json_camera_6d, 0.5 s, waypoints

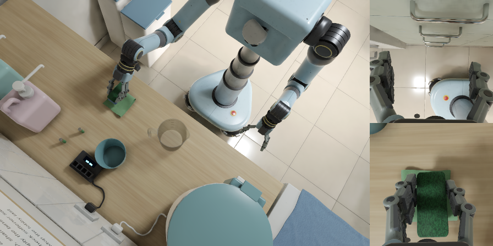R -308 -119 1120, -45 72 52, -81 -58 11, 44. L 323 85 1246, -35 60 72, -80 -60 11, 104. Camera 2027, 8 -28 -96
{"right": {"position": [-0.308, -0.119, 1.120], "rotation": [-0.382, 0.371, -0.847, -0.806, -0.582, 0.109], "gripper": 0.044}, "left": {"position": [0.323, 0.085, 1.246], "rotation": [-0.495, 0.532, -0.687, -0.796, -0.595, 0.112], "gripper": 0.104}}

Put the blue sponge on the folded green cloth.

{"right": {"position": [-0.301, -0.111, 1.129], "rotation": [-0.382, 0.372, -0.846, -0.808, -0.578, 0.111], "gripper": 0.041}, "left": {"position": [0.322, 0.084, 1.246], "rotation": [-0.495, 0.531, -0.688, -0.795, -0.596, 0.112], "gripper": 0.104}}
